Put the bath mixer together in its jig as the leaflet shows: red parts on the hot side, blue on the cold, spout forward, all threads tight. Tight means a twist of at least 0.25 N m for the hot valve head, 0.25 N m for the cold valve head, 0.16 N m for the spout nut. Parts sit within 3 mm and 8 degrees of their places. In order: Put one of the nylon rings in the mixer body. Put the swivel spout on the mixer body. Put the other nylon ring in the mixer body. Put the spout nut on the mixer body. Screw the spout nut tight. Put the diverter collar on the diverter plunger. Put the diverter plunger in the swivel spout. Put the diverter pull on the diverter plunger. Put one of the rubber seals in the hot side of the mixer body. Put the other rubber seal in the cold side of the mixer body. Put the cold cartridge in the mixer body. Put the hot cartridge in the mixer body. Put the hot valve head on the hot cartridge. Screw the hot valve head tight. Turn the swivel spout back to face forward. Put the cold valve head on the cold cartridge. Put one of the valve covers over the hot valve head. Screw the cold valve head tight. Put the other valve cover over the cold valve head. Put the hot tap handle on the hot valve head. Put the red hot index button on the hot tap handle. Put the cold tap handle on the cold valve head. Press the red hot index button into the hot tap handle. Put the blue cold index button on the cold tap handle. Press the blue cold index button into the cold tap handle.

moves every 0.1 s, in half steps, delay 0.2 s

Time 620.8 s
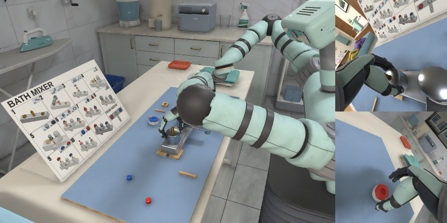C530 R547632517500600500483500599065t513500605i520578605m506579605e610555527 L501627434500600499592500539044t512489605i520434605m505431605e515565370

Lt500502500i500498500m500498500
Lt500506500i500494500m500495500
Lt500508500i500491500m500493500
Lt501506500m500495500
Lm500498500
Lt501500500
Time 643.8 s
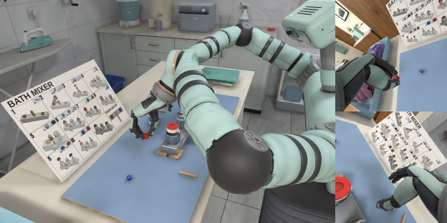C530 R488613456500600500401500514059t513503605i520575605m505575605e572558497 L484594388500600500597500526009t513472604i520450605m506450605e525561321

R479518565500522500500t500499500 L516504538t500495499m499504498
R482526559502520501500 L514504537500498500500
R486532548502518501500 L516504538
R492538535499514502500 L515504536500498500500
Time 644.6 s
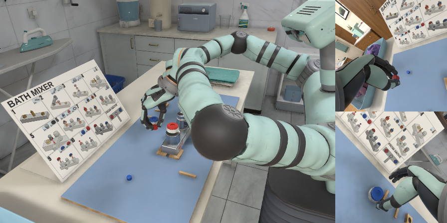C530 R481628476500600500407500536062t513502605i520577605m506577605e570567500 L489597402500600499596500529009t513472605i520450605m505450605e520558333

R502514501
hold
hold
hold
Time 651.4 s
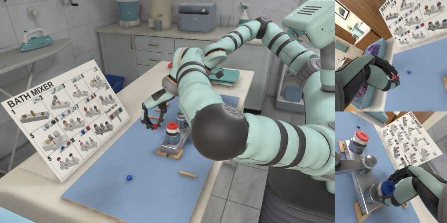C530 R518615473500600500401500488034t512515605i520562605m505562605e598557523 L489597402500600500596500529009t513472604i520450605m505450605e520558333

R502498501
R504500501t502517496
R504502499
R502502499
hold
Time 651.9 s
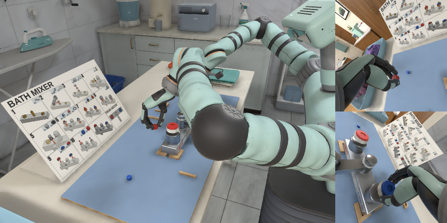C530 R518615474500600500401500488034t512515605i520562605m505562605e598557523 L489597402500600500596500529009t513472604i520450605m505450605e520558333

R502500499
hold
hold
R502498499t501520495i499490498m500491497
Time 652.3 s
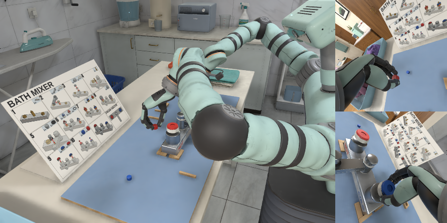C530 R518616473500600500401500488034t513515604i520562605m505562605e598557523 L489597402500600500596500529009t513472604i520450605m505450605e520558333

R502500499t502526492i498486497m500488496
R502502499t502527492e495498494
R502502499t502527492i498485497m499486496 Le499500504
R501502498
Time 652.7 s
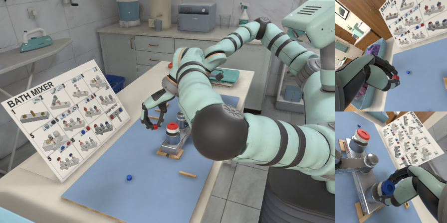C530 R518617473500600500401500488033t513516604i520562605m506562605e598557523 L489597402500600500596500529009t513472604i520450605m505450605e520559333

R502500499
R502506499t502528491
R501504498
R502504501
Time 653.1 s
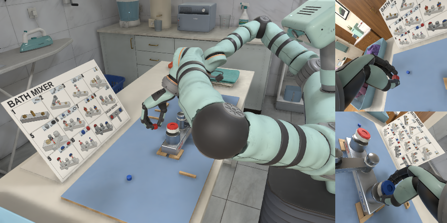C530 R518618473500600500401500488033t513516605i520562605m504561605e598556522 L489597402500600500596500529009t513472604i520450605m505450605e521558333

R502504501
R502500499
hold
Lt499495499i499503499m500503499
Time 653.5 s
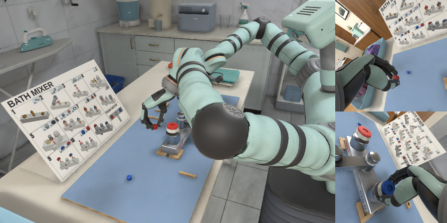C530 R518619473500600500401500488033t513516604i520562606m504561605e598557522 L489597402500600500596500529009t513472604i520450605m505450605e521558333

hold
hold
R502500501
hold
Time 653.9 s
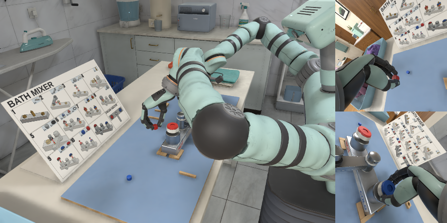C530 R518619473500600500401500488033t513516604i520562606m504561605e598557522 L489597402500600500596500529009t512473604i520451605m505450605e521558333

R502502499
R502504499
hold
hold
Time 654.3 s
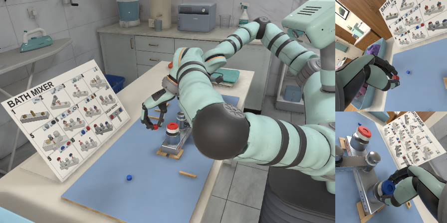C530 R518619473499600500401499488033t513516604i520562606m504561605e597557522 L489597402500600500596500529009t512473604i520451605m505450605e521558333

hold
Lt501494498
R501504498
hold
R502504499
hold
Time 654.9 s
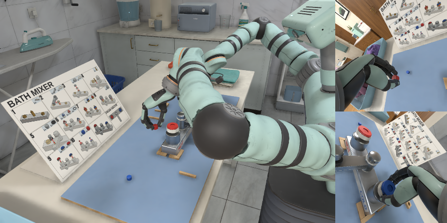C530 R518620473499600500401499488033t513516604i520561605m504561605e597557522 L489597402500600500596500529009t512472604i520451605m505450605e521558333

hold
R502502499
R502500499
R502498499
R502494499
R502492499
R502492499
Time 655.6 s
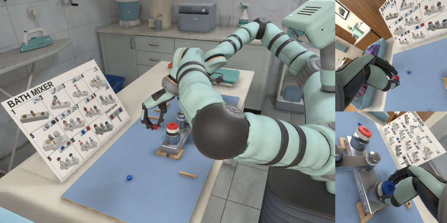C530 R518619473499600500401499488033t513516604i520562605m504561605e597557523 L489597402500600500596500529009t512472604i520451605m505450605e521558333

hold
R502492499
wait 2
R502494499
R502498501t501521495i499488497m501490497
Rt500507499i500496499m500497499
Rt500499500i500501500m500501500
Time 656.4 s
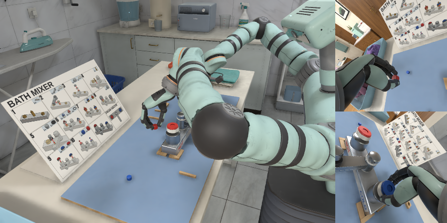C530 R518619473499600500401499488033t513516604i520562606m504561606e598557523 L489597402500600500596500529009t512472604i520451605m505450605e521558333

Rt500499500i500501500
Rt500499500i499502500m500502500
Rt500499500i499502500m500502500
Rt500495500i500505500m500505500
Rt500491500i500510500m500510500
hold
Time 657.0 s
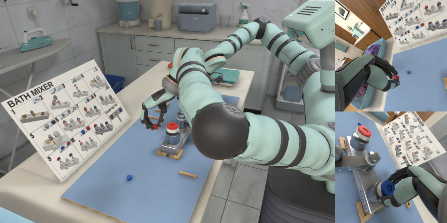C530 R518619473500600500401500488039t513512605i519565606m504564606e598557523 L489597402500600500596500529009t512472604i520451605m505450605e521558333

Rt500496500i500505500m501506500
hold
hold
hold
hold
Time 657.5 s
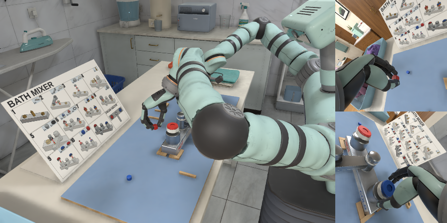C530 R518619473500600500401500488057t513505605i520574606m505574606e598557523 L489597402500600500596500529009t512472604i520451605m505450605e521558333

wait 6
R502476499
R504454499
R509450505
R515456513t500497500i500503500m500503500
R526464524500506500500
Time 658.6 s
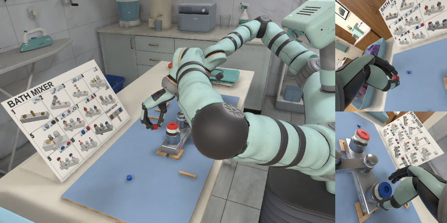C530 R519613474500600500401500488057t513505605i520574606m505574606e600555523 L489597402500600500596500529009t512472604i520451605m505450605e521558333

R537470536500512500500 L505498504
R549476546500514500500t500496500i500504500m500504500 L513504527
R556478550501516498500 L523510550
R558480552501516498500t500494500i500506500m500506500 L528512560
